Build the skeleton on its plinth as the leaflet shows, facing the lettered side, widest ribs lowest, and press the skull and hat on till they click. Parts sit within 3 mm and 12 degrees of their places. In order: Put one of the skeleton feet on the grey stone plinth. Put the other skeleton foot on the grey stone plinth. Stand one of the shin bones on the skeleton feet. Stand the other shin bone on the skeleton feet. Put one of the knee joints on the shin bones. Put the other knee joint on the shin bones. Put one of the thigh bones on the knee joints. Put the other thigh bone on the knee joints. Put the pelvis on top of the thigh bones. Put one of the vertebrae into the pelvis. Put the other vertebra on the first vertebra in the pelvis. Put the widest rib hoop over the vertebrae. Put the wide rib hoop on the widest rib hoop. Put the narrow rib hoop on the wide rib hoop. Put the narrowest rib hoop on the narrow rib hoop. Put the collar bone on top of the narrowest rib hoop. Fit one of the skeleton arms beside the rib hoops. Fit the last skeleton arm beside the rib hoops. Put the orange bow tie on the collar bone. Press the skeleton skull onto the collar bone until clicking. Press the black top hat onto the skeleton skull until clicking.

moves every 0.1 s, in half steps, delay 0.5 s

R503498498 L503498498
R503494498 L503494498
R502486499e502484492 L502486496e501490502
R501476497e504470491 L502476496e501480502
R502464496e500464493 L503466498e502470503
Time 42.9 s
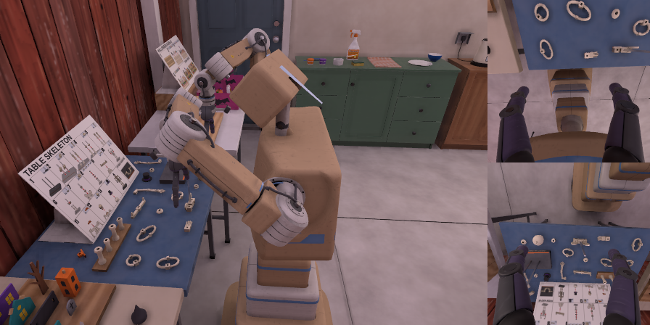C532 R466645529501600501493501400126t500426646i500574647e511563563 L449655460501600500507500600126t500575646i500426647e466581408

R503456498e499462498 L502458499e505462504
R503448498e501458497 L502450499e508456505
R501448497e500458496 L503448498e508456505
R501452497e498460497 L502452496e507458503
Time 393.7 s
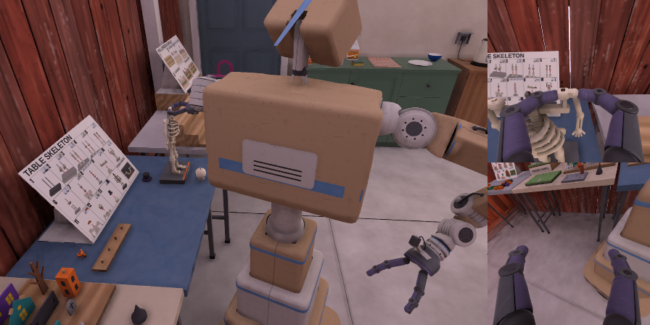C532 R595681384422550463473526593126t500426646i500574647e664597389 L413640592401516506506498600025t500521629i500479629e503616534

L497510499t500492497i500511496
L497506499
Lt500495499i500508498
Lt500497500i500505499
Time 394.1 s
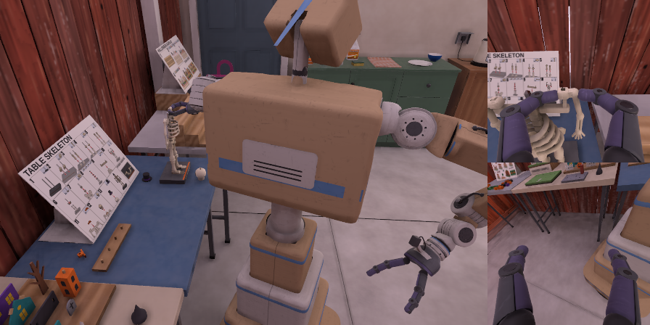C532 R595681384422550463473526593126t500426646i500574647e664597389 L413641592401516506506499600024t500520629i500479629e503616534

Lt500497500i500505499
Lt500496500i500505499
Li500504500
Lt500499501i500502501
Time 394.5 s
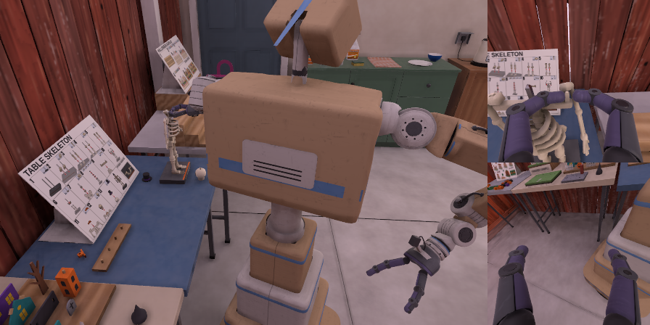C532 R595681384422550463473526593126t500426646i500574647e664597389 L413643592401516506506500600008t500513626i500488626e502616534

L497500499t500499501
hold
Lt500498500i500503499
L497498499500498500500
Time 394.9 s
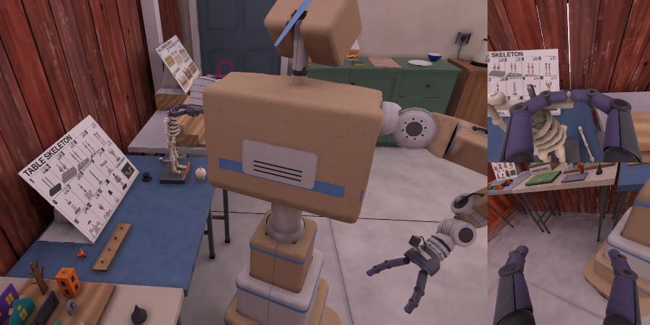C532 R595681384422550463473526593126t500426646i500574647e664597389 L414643592401516506506500600002t500510627i500491627e502617534

L496498500500496500500i500504499
hold
L496498498500498500500
L496498498500498500500t500497499i500506497
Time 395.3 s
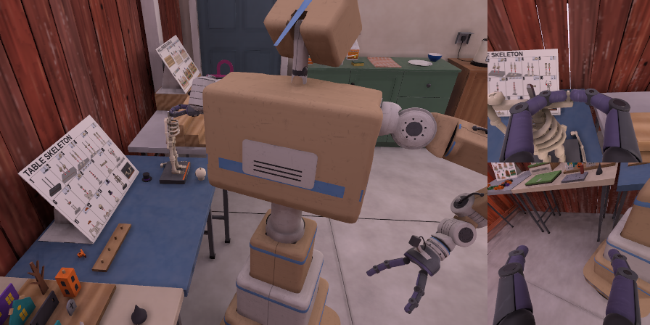C532 R595681384422550463473526593126t500426646i500574647e664597389 L414643592401516506506500600003t500510628i500490628e502617534

Lt500498499i500504498
hold
hold
Lt500499500i500502499
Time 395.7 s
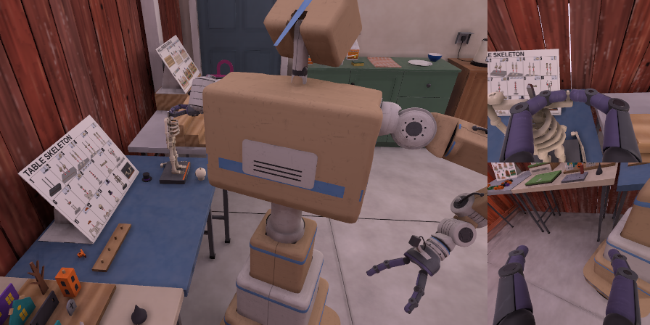C532 R595681384422550463473526593126t500426646i500574647e664597389 L413643592401516505505500600003t500509629i500490629e501616535

Lt500499500i500501500
Lt500502500i500498500
Lt500504500i500496500
Lt500511500i500491500
Lt500516501i500483501
Li500482501
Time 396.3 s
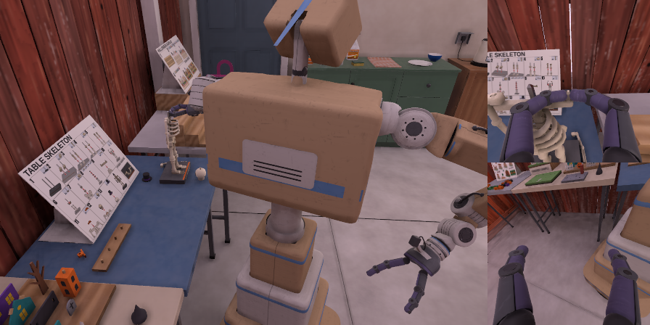C532 R595681384422550463473526593126t500426646i500574647e664597389 L413643592401516504504500600002t500509629i500490629e501615536

Li500488501
Li500497500
hold
Li500502500
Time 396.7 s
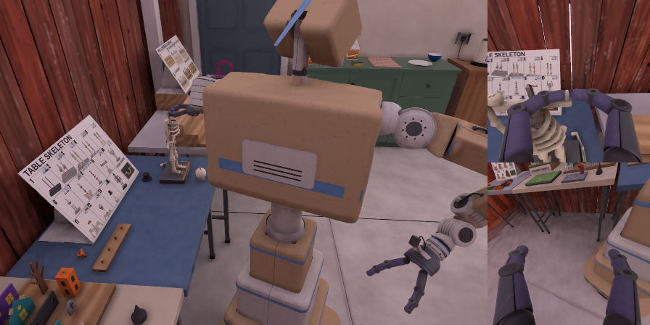C532 R595681384422550463473526593126t500426646i500574647e664597389 L413643592401516504504500600012t500514629i500486629e501615536

Li500501501
Li500501501
hold
hold
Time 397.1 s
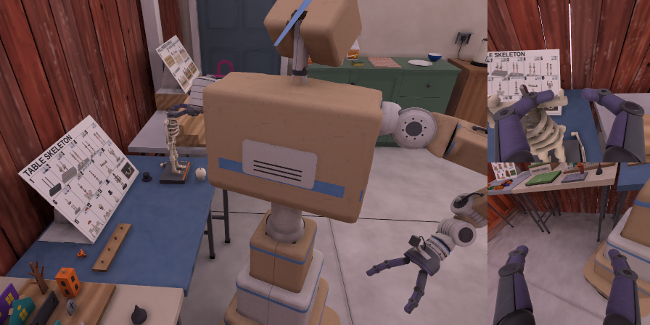C532 R595681384422550463473526593126t500426646i500574647e664597389 L413643592401516504504500600039t500527630i500471630e501615536

hold
L499498498501498497500
L509492499500498493500
L520484497499500487500
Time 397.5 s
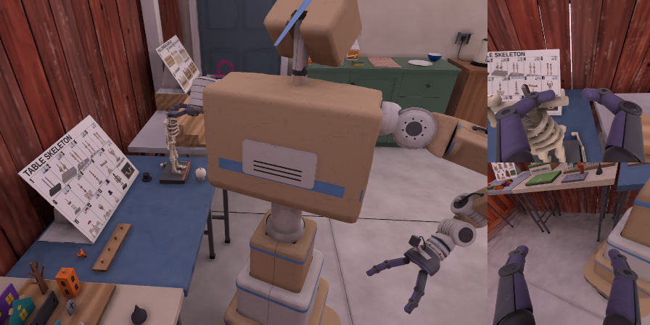C532 R595681384422550463473526593126t500426646i500574647e664597389 L413643592401516504504500600038t500527630i500473631e501615536

L528466496498500471500i500501500
L532446494497500454500
L523430488497500446500
L511420484497500443500
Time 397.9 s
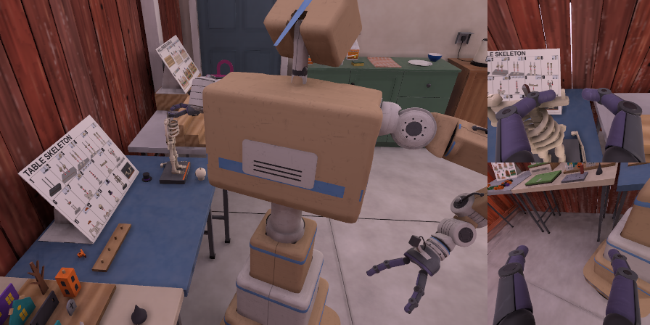C532 R595681384422550463473526593126t500426646i500574647e664597389 L414642592402518503503500600037t500527630i500473631e502614536

L502412477498498444500
L495408470497498450500
L491414463498500459500e461376510
L487422461499500468500e465380496
